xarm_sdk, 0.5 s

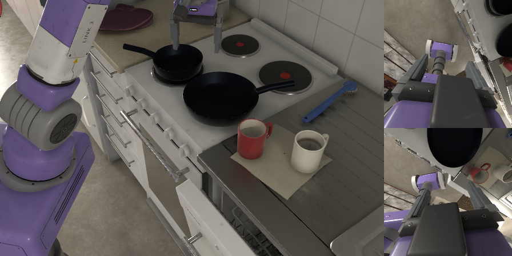R 384 -403 1185, 0 0 -100, 0 -100 0, 94. L 427 -45 1226, 0 0 -100, 0 -100 0, 94. Camera -465 -574 1723, 71 16 -69, 20 -98 -2
right.set_servo_cartesian([384.0, -403.0, 1184.8, 180.0, 0.0, 0.0])
right.set_gripper_position(850)
left.set_servo_cartesian([427.2, -44.6, 1226.0, -180.0, 0.0, 0.0])
left.set_gripper_position(850)

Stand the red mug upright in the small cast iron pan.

right.set_servo_cartesian([378.3, -411.1, 1175.3, 179.4, -1.6, -2.8])
